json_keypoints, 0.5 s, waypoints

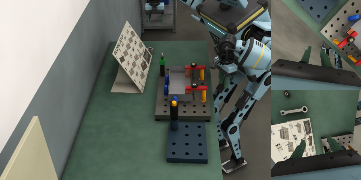R 410 -283 277, 0 1 -100, -89 46 0, 72. L 391 399 237, 1 0 -100, 0 -100 0, 31. Base. Camera 1217 1446 1165, -28 -76 -59, -92 39 -7
{"right": {"points": [409.1, -284.1, 397.1, 450.3, -304.0, 277.0, 368.9, -261.2, 277.2]}, "left": {"points": [390.2, 399.0, 356.9, 390.9, 373.5, 236.9, 391.0, 424.9, 237.0]}, "base": [0.0, 0.0, 0.000]}

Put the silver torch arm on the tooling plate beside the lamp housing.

{"right": {"points": [427.1, -381.9, 391.4, 444.6, -423.6, 271.1, 410.8, -338.1, 271.7]}, "left": {"points": [390.5, 398.9, 356.8, 391.2, 373.5, 236.7, 391.3, 425.0, 236.9]}}
